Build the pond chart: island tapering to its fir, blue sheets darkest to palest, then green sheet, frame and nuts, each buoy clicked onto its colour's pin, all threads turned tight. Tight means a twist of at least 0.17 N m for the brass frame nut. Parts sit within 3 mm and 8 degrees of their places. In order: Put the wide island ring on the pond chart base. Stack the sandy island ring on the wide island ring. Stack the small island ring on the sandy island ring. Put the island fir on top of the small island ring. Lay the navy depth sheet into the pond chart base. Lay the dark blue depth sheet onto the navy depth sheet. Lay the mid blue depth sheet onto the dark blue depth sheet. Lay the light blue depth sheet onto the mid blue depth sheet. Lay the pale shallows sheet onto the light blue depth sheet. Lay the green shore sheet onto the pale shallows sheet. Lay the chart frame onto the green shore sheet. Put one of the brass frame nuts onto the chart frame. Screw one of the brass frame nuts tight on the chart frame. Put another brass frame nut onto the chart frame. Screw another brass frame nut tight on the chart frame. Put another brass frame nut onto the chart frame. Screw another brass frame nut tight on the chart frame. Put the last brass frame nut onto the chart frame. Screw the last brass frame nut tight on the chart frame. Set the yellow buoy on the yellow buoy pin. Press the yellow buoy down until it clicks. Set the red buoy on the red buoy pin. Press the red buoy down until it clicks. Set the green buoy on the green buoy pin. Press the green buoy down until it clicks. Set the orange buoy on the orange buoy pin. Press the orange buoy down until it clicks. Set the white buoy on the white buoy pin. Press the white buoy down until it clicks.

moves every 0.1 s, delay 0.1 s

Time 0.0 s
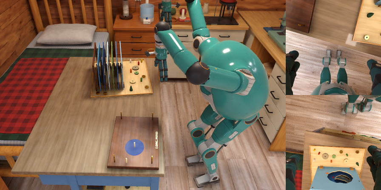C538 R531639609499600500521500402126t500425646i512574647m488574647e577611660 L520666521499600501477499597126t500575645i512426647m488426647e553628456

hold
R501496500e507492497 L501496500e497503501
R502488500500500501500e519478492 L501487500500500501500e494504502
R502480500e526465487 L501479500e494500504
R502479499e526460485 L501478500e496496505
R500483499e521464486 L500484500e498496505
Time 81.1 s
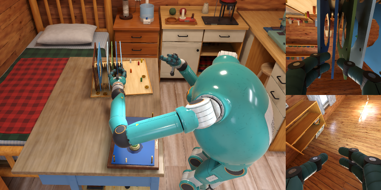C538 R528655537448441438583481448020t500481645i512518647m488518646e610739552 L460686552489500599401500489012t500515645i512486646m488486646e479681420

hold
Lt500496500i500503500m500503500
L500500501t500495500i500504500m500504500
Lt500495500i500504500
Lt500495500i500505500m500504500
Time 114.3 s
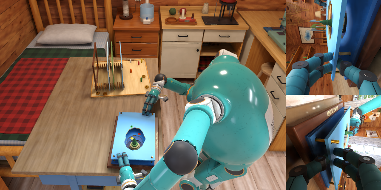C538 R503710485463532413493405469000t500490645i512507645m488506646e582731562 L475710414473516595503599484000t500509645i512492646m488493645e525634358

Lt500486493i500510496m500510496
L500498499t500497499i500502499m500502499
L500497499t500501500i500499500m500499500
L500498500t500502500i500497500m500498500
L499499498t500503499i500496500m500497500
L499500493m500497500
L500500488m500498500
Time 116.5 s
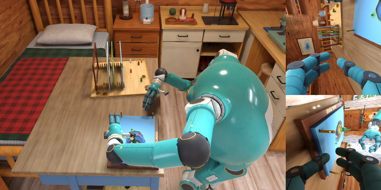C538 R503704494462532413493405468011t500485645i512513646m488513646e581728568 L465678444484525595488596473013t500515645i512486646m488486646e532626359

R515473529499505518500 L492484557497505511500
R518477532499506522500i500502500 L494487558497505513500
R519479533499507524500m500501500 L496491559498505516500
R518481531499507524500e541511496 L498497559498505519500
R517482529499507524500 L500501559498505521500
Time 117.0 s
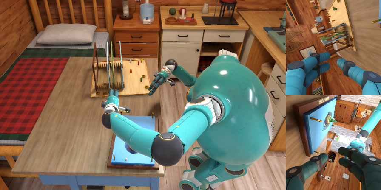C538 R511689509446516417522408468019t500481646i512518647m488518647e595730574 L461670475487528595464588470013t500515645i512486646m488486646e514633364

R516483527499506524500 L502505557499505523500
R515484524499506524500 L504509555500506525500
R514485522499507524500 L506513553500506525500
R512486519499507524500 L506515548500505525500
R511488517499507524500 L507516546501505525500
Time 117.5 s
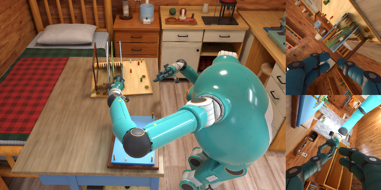C538 R519679524435488425556425464020t500481646i512518647m488518647e614735567 L462673507486524596427563474013t500515645i512486646m488486646e492644381

R510489515499507524500 L507517546501505525500
R510489513499507525500e502509462 L507518547501505525500
R509489512500507525500e495508462 L507516546501505524500
R509490512500507525500 L507516544501505523500e485521542
R508490511500506523500 L506514538500504520500e490518536
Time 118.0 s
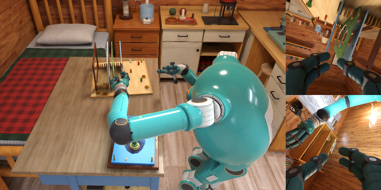C538 R525672532438458434578456455020t500481646i512518647m488518647e618740548 L466682532487516598404523484013t500515645i512486646m488486646e479655403

R507491509500506520500 L504510528500503514500e494513527
R506493507500504515500 L502505516500502509500
R503498503500502507500 L501504506
hold
hold
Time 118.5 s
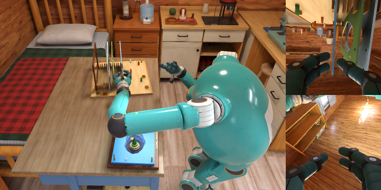C538 R529668537448440439583481448020t500481646i512518647m488518647e613741538 L467686545489513599401499489013t500515645i512486646m488486646e476661415

R500500500
L500500503503500500500
L500500509508500501500
L499501513510500501500
L497501514508499500500
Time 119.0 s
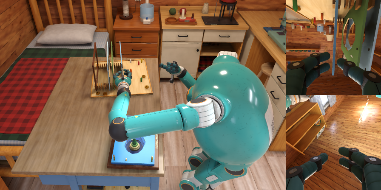C538 R529668537448440439583481448020t500481646i512518647m488518647e613741538 L467686548489505599401500489013t500515645i512486646m488486646e476668416

L498500513504499500500
L499499513
L499499511
L499501506
hold
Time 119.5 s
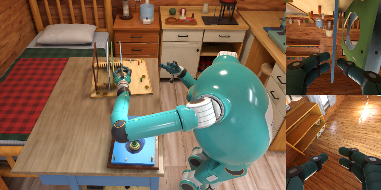C538 R529668537448440439583481448020t500481646i512518647m488518647e613741538 L466686555488500599401500488013t500515645i512486646m488486646e478677422

hold
Lt500496500i500505500m500504500
hold
Li500505500m500504500
Lt500496500i500505500m500505500
Li500505500
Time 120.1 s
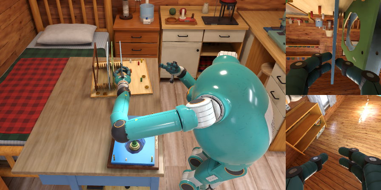C538 R529668537448440439583481448020t500481646i512518647m488518647e613741538 L466686555488500599401500488005t500512645i512490647m488489646e478677423

Lt500501500i500501500m500505500
Lt500494497i500505497m500505498
Lt500484492i500512494m500511494
Lt500476487i500518491m500516491
Lt500476487i500518491m500516491
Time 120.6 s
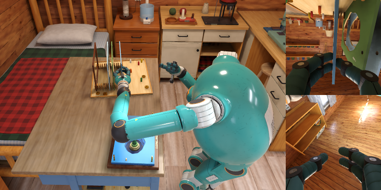C538 R529668537448440439583481448020t500481646i512518647m488518647e613741538 L466686555488500599401500488000t500510645i512493646m488493646e478677423

Lm500517491
L500500501
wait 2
L500490494500502500500
L501480488500504500500
L501469487501504500500
L500463489501503500500
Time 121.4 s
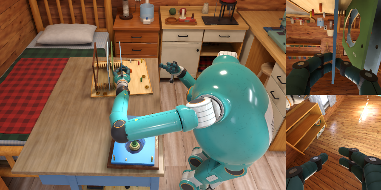C538 R529668537448440439583481448020t500481646i512518647m488518647e613741538 L467682553491500600400500491000t500509644i512493646m488493646e477675420

L500456493500502500500
L500452496500502500500
L501450497500502500500
L500451496
L501450492501501500500
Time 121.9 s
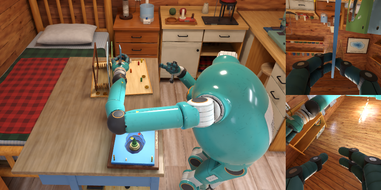C538 R529668537448440439583481448020t500481646i512518647m488518647e613741538 L467658549495500600400500495000t500509644i512494645m488493646e476655416

L503453486
L507460471500501501500
L511467457500501501500
L513471449
L514473447
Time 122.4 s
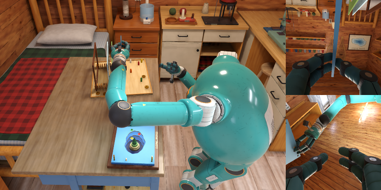C538 R529668537448440439583481448020t500481646i512518647m488518647e613741538 L470635536497500600400500497000t500509644i512493645m488493646e481637404

L516473448501502500500
L517472448501504500500
L519471450500508500500i500516492m500518490
L522470453500512500500
L525469456501515500500
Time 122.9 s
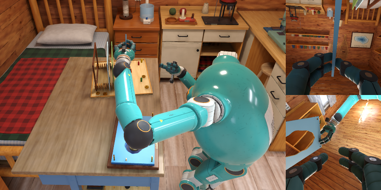C538 R529668537448440439583481448020t500481646i512518647m488518647e613741538 L479620508502500600400500502000t500509644i512493645m488493646e497635379

L527468457501517500500
L526469461501518500500
L523472465501516500500
L517479473501513500500
L511486482501509500500
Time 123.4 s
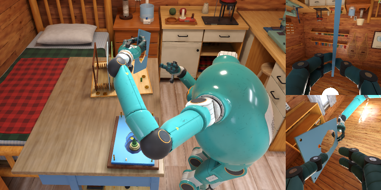C538 R529668537448440439583481448020t500481646i512518647m488518647e613741538 L494604485530500595405500530000t500509644i512493645m488493646e509632368

L504493492
L501497498
hold
hold
R492494500
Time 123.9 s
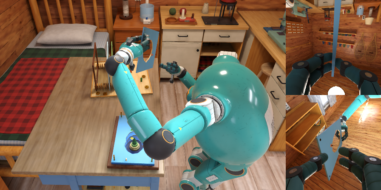C538 R529668537448440439583481448020t500481646i512518647m488518647e613741538 L497600481538500593407500538000t500509644i512493645m488493646e510631368

R484488500500501500500 L499500500i500516493m500519489
R477484499500502500500
R475482498
R479483496500501500500
R485486493
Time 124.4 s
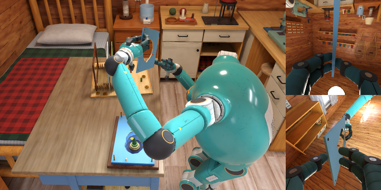C538 R520661537448440440583481447020t500481646i512518647m488518647e603740543 L497600481538500593407500538000t500509644i512493646m488493646e510631368

R489489491
R491490491
R495494494
hold
hold
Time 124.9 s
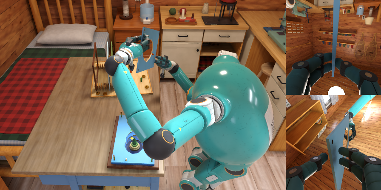C538 R514655533447440440582481446020t500481646i512518647m488518647e596739545 L497601481538500593407500538000t500509644i512493646m488493646e510631368

Rt500505500i500496500m500495500
Rt500506500i500495500m500494500
Rt500506500i500495500
Rt500506500i500495500m500494500
Rt500506500i500495500m500494500
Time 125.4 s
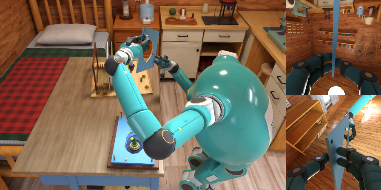C538 R514655533447440440582481446009t500487646i512513647m488513647e596739545 L497601481538500593407500538000t500509644i512493646m488493646e510631368

Rt500506500i500495500m500494500
Rt500501499i500495500m500499499
Rt500507496i500496498m500495497
Rt500517491i500489494m500487494
Rt500525486i500483491m500481491 Li500515493
Rt500525486i500482491m500480491
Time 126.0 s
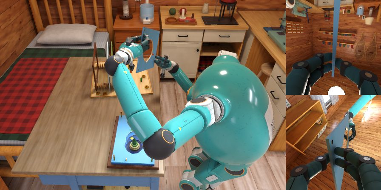C538 R514655532447440440582482446001t500491645i512509646m488509646e596739545 L497601481538500593407500538000t500509644i512493646m488493646e510631368

R499500500
hold
hold
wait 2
R501504495500499495500e505501498 L496508493500497495500
R503509488499497490500e512502502 L491518485500494490500
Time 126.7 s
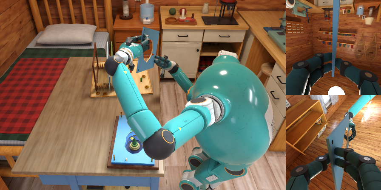C538 R514655532447440440582482446000t500491645i512509646m488508646e596739545 L497600481538500593407500538000t500509644i512493646m488493646e510631368

R504512482500495484500e518501510 L487528476499492485500
R504515478500493480500e519500517 L483535471499490480500
R503515477500493478500e515498520 L482538468500489478500
R502516477500493477500e509497520 L482542467499490478500
R501515477501493477500e502496519 L483543467499490478500
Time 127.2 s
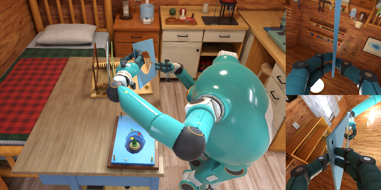C538 R515663523438456434578457455000t500491645i512509646m488508646e604739550 L489616468521492597407529522000t500509644i512493646m488493646e532622361

R499515478501493477500 L485544467498491477500
R497516478500493477500 L487546467498491477500
R496517478500493477500 L488547467498491477500
R495518477501493477500 L489550467498491477500
R494519477501493477500 L490551468497492478500
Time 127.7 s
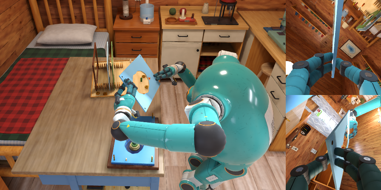C538 R515672510435484425559428464000t500491645i512509646m488508646e601737558 L480640449499490599425566506000t500509644i512493646m488493646e542617361

R492520479501494478500 L492551469497493479500t500477487i500514494
R491521480501495479500 L494551470497493479500
R491522479501495480500 L495551471497493479500
R490523480501494481500 L496551472497494480500
R488524480501494481500 L498551473497494480500
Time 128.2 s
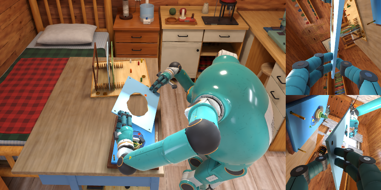C538 R511684498444510418530410469000t500491645i512508646m488508646e590735559 L476668432482498598457590493000t500509645i512493646m488493645e538617362

R487525480501495481500 L498551474497494480500
R487525480501496482500 L499550475497495481500
R488523482502496483500 L500546477497496482500
R490518486501497487500 L501534483497497486500
R493512490501499492500 L501523489497499490500
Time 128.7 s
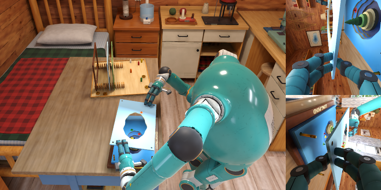C538 R504698488459528413501405469000t500491645i512508645m488508646e580732557 L474695417473511596492599487000t500510645i512493646m488494645e527624361

R497506495501500496500 L501512495498500495500
hold
Lt500476486m500517492
hold
R500501499500500500500
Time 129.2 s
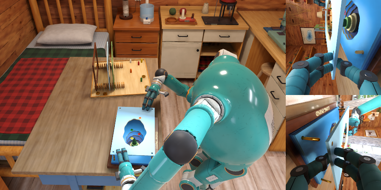C538 R503701485462531413493405469000t500491645i512508645m488508647e577731555 L475702414473516595501599484000t500510645i512493646m488494645e524627361

R500503499 L500501501
R500504499 L500502501499501499500
R501505498500501500500 L500503501
R501506498499501500500t500525485i500484493 L499503501
R501506498499501500500 L500504501499501500500
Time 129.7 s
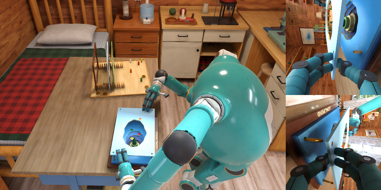C538 R503703485462531413493405470000t500491645i512508645m488508646e579732555 L474703414474516595502599483000t500510645i512493646m488494645e524627361

R501506498 L500504501
R501506499500501500500 L500504501499500500500
R500506499 L500505501499500500500
R499506499 L500505501
R499506499 L500506501
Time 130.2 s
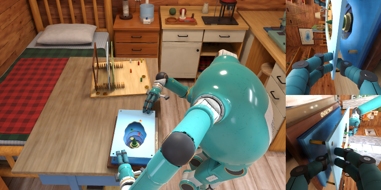C538 R503706485462530413492405471000t500491645i512508645m488508646e582734554 L474705413474518595502598482000t500510645i512493646m488494645e523628361

R500506499 L500506501
R500506499 L500507501
R499504499 L500505501
R499502499
hold
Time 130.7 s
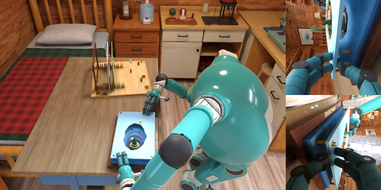C538 R503709485462530413492405471000t500491645i512508645m488508646e584734554 L474708413475518595502598482000t500510645i512493646m488494645e522630361

hold
L499499502t500480489i500512495m500513494
L499498502t500492496i500505498m500505498
Lt500501500i500499500m500499500
L500498501t500502500i500498500m500498500
L499499496t500502499i500496500m500496500
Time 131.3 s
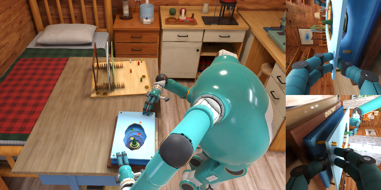C538 R503709485462530413492405471000t500491645i512508645m488508647e584734554 L474707413475518595502598482003t500512645i512492646m488493645e522630361

L499500490t500502499i500496500
R500500500 L499501487
Rt500520489i500488495m500486493 L499500488
R500498500t500507497i500496499m500495498 L500497489m500499500
R500497500t500499500i500501500m500501500 L500492489t500499500
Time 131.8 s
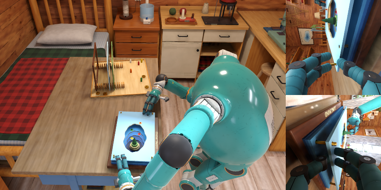C538 R503709484462530413493405471000t500491645i512508645m488508647e584734554 L474707408475518595502598482009t500515645i512488646m488490645e522630361

Rt500498500i500502500m500502500 L499480491i500498501m500498501e513488499
R500499501t500497500i500503500m500503500 L497470495499501501500t500500501m500497501
R500499505t500497500i500504500m500504500 L494466512499502505500i500498500
R501500510t500497499i500503500 L491469532499503509500i500499500
R501501513i500501500 L489472545498504512500
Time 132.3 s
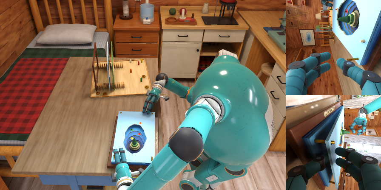C538 R503708486461530413493405470009t500486646i512512646m488512647e583734555 L472694409476518595497598481011t500515645i512486647m488487646e528624361

R501500513i500499500 L488473549498505513500t500501500
R501497512 L488474550498505513500
R501492510i500500501m500501500 L487475550498505513500
R501480510i500501500 L487474550498505514500
R502470513500500502500t500496501i500505501m500505500 L488474551498505514500
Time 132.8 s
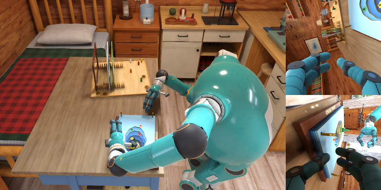C538 R504706492461530413492405470011t500485645i512512646m488514647e584733558 L466679436481516597471593478013t500516645i512486647m488486646e531621362

R509466522500502509500i500505500 L488476551498504514500
R515466531500504516500t500497500 L487478551499504514500
R520466536500505520500m500501500e523503511 L488480553498505514500
R522468538499505523500e529505508 L488482554498505515500
R521470536499506525500i500501500e531506505 L488486555498504516500
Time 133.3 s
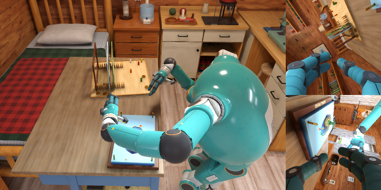C538 R511687507450519416515406470019t500481645i512517646m488518647e586731565 L459667465486516598445581479013t500516645i512486647m488486646e521628363

R519473533500506525500e529507500 L488491556498504517500
R517475528500506524500e525508493 L488496556498504518500
R514478524499507524500 L489501557498504519500
R512480520499507524500 L490507557499503519500
R511482517499507524500 L491513556499503519500
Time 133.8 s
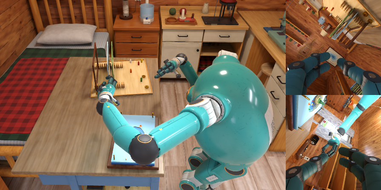C538 R520672524437493423551421466020t500481645i512518646m488518647e601735564 L453664496489515598420558482013t500516645i512486647m488486646e499644373

R509483515499507525500 L493521555498503520500
R507484513499507525500 L494526552498502520500
R507486512499507524500 L494530550499502520500
R507486511499507524500 L494531549499502520500
R506485511499507524500e491504470 L495529545498502518500
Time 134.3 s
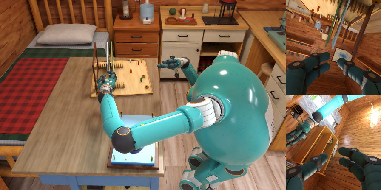C538 R525663532437463432576450458020t500481645i512518646m488518647e607739551 L449676525489512599404524486013t500516645i512486647m488486646e482659395

R506485511500507524500e487502471 L496525540498502516500
R505487509500506521500e487501477 L497518528499501512500
R504490507500505517500 L498512518500500508500
R503495504499503509500 L499507509
hold
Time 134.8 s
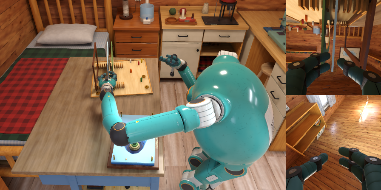C538 R528655537448441438584480449020t500481645i512518646m488518647e601740538 L447686541489511599401501488013t500516645i512486647m488486646e478671413

R500500500500500500500
hold
L500500501
R500500500 L499501507505501501500
L499501513510501502500
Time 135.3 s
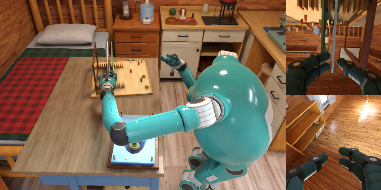C538 R528655537449440439584481449020t500481645i512518646m488518647e601740537 L447685542488511599401500488013t500516645i512486647m488486646e478671414

L498503514508500501500
L498500513504500501500
L499500512502500500500
L499501511
L499500507
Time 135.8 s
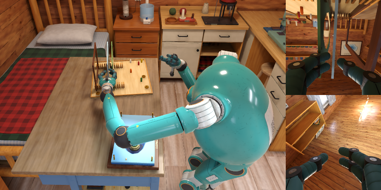C538 R528655537448440439584480449020t500481645i512518646m488518647e601740537 L446686549489501599401500489013t500516645i512486647m488486646e480684421

hold
hold
Lt500496500i500504500m500503500
L500500501t500495500i500505500m500504500
Lt500495500i500505500
Lt500495500i500505500m500504500
